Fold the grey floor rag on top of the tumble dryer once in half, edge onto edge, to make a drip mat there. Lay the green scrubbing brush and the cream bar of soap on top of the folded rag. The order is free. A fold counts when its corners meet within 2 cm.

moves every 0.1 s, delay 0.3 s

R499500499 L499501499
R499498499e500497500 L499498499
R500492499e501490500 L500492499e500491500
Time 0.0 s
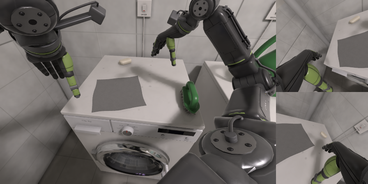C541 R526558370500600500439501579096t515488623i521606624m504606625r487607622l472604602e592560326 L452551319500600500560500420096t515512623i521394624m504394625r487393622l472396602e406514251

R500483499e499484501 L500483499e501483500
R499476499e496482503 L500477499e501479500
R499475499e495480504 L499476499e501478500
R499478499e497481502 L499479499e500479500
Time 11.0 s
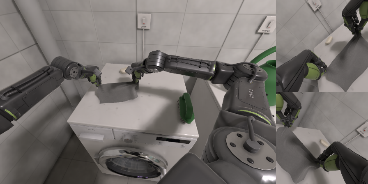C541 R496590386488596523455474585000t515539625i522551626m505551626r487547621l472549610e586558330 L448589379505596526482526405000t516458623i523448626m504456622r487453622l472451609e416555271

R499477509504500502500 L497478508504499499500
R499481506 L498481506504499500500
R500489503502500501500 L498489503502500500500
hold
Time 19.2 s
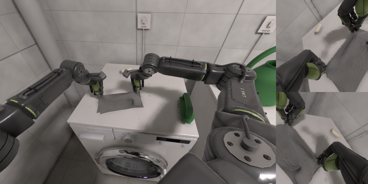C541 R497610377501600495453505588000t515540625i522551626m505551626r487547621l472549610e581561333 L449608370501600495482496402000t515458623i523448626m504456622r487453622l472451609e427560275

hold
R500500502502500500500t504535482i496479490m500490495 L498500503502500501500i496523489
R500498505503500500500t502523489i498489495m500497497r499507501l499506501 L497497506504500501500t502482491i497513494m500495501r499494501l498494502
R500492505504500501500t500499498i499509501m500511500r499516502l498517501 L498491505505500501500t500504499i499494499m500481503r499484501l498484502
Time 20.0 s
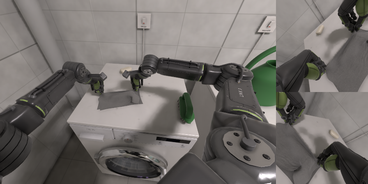C541 R496608380500600501453499588001t516541623i522556627m504557625r486558623l470560611e581561333 L449606373500600501482501402000t515458622i521444626m504445624r487443623l470441611e426559275

R498500461508491506500i499503500 L518504464510509496500t500501500i500498500m500497500
R498504464507491506500 L517507465509509496500l501497499
R498505471505493505500i500499500 L514506472507507497500
R499503484503496503500 L509504484503504498500i500501500
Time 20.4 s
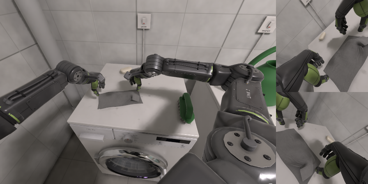C541 R496601371493599514448485584041t515519624i521575626m504575625r488573621l472577609e589559328 L453600365502599515475515404041t515482624i521425625m504425625r487428622l472425610e407559265

R499501495
R499501499
hold
hold
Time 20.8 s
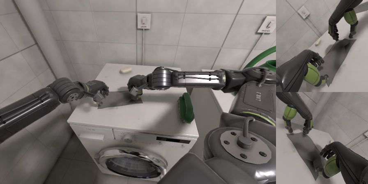C541 R495602362485597520442475578041t515519624i521574626m504575625r488575621l472577609e593559325 L458602356507597523468524408041t515481624i521426625m504425625r487425621l473423609e401562261

hold
hold
R500501498
hold
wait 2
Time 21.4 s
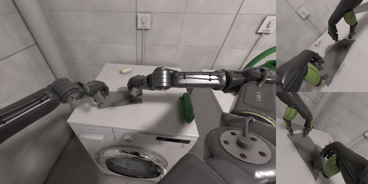C541 R495602362485597519442476578041t515519624i521574626m504575625r488575621l472577609e593559325 L458602356508597523468524408041t515481624i521426625m504425625r487425621l473423609e401562261

R499503506503500502500 L499502501504500498500
R499505513507500505500 L498504504507500497500
R499508513508500505500 L497506504507500498500
R500510511507500505500 L499508503505500498500
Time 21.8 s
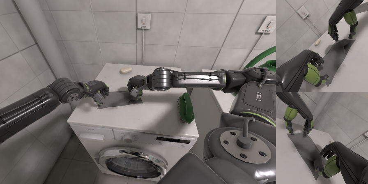C541 R494603363484596521442474577041t515519624i521574626m504575625r488575621l472577609e593559325 L458602357509596525468526409041t515481624i521426625m504425625r487425621l473423609e401563260

R500512507 L500511501503500499500e499507497
R500514502 L500514499e500507498
R499515499 L500515498e501507499
R499514499 L499513499
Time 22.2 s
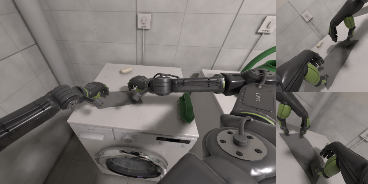C541 R494607368478593530444463574041t515519624i521574626m504575625r488575621l472577609e594560324 L457606359511594532469534411041t515481624i521426625m504425625r487425621l473423609e400568259

R500509499 L500508499
hold
hold
hold
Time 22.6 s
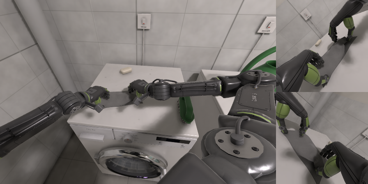C541 R494612369478593530444463574039t515521624i521574626m504575625r488575621l472577609e593561324 L457610359511594532469534411040t515480624i521426625m504425625r487425621l473423609e400571259

R502502498t500497500 L498502500
R505502496 L496502500t501502501
R507502494t500496500 L494502500
R508502494t500495501 L494502499t500503501
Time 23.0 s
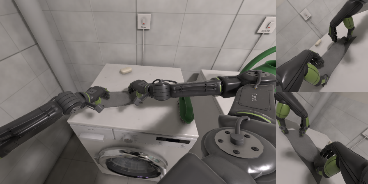C541 R494612368478593530444463574038t515522624i521574626m504575625r488575621l472577609e593561324 L457611359511594532469534411039t515480624i521426625m504425625r487425621l473423609e400571259

R508502494 L494503499
R507502494t499494501 L494502500t498505500
R507502494 L493502500
R507502495t498493501 L493503499t497505500
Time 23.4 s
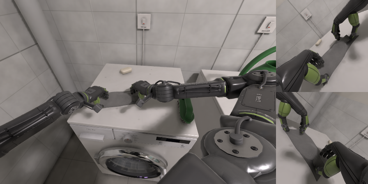C541 R497612366477593530444463574038t516522624i521574626m504575625r488575621l472577609e596559322 L455610359512594532469534411038t517478625i521426625m504425625r487425621l473423609e400570258

R505502496 Lt497505500
Rt498493501 Lt496505500
Rt497493500
Rt497492500
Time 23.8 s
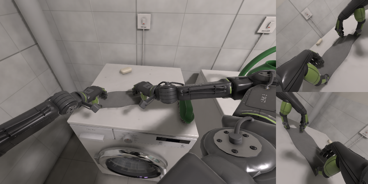C541 R500612365477593530444462574039t516521624i521574626m504575625r488575621l472577609e598558320 L454610359511594533469534411039t517480624i521426625m504425625r487425621l473423609e399570258

R501501499t497486500i500505500m500505500r500505500l500505500 L498501499t496505501
R501492499t497472498i500517499m500517500r500516501l500516499 L498492499
R500482501t498467497i500519500m500518500r500517501l500517498 L498481498
R496475510501501498500t499475497r500514500 L499473493499498500500t500500499
R493476520500502495500t501499500m500506500r500506499l500504498 L498471487498494500500t502497499
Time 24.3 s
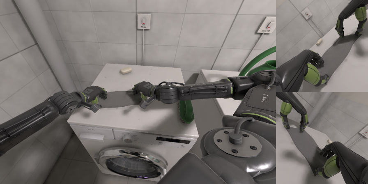C541 R500610364478593530444463574056t514510625i521580626m504581625r488581622l472584610e598558319 L453609359511594532469534411043t513483625i521426625m504425625r487425621l473423609e399569257

R488483533500502493500t502509502m500502500 L495475478496489499500
R485491542500503492500t502511502 L494479471495485499500t502498500e487486488
R484495545500504491500t501506501 L494482467495484499500e489484490
R484495545500503490500e464505526 L494481467494484499500
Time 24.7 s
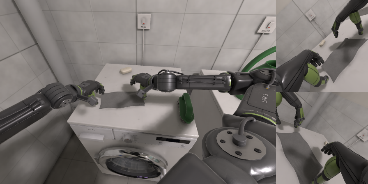C541 R497601376486594530444468576084t515495624i521594626m504594625r488595621l472595607e594559324 L452596351508595529481530407042t514482624i521426625m504425625r487425621l473423609e395563255

R484495545500503490500 L493482466493484499500
R484494546501504490500 L494481466494484499500
R484497546501504490500 L494483466494484499500
R484496546500503491500 L494482466493484499500
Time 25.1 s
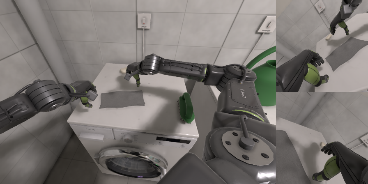C541 R490598397502596529443477579080t515499624i521594626m504594625r488595621l472596606e578561335 L449588337503597522505522403041t515481624i521426625m504425625r487425621l473423609e391556251

R485496546500503491500 L494482466493484499500
R485496545501504491500 L494482467493484499500
R486500542502504491500 L494483469494485499500
R487504539501503491500 L495484470494486499500e500480496
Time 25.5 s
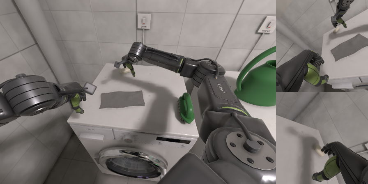C541 R484596418517595527444486582080t515499624i521594626m504594625r488595621l472596606e557561343 L446580322500599514529513405041t515481624i521426625m504425625r487425621l473423609e389549248

R490507532501502493500 L495485470494486499500e501477495
R493508524502502494500 L494483469494485499500e501470491
R497506515 L495485472494487499500e502468489
R499503505 L497489479495490499500e503470489
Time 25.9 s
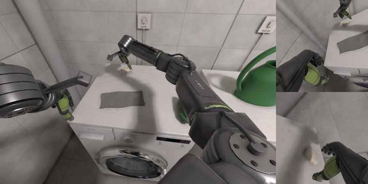C541 R480598433529592526447493584080t515499624i521594626m504594625r488595621l472596606e533559345 L443573309500600506550505413041t515481624i521426625m504425625r487425621l473423609e389540246

L499494487497494500500e502481493
Le501492497
R500501500
R500501500500500499500
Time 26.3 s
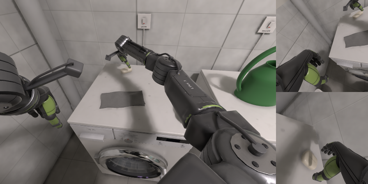C541 R479599436531591527447493585080t515499624i521594626m504594625r488595621l472596606e526559344 L441568301500600501560501420041t515481624i521426625m504425625r487425621l473423609e390529242

R500500499
hold
R499505498500501500500
R496515498500502500500
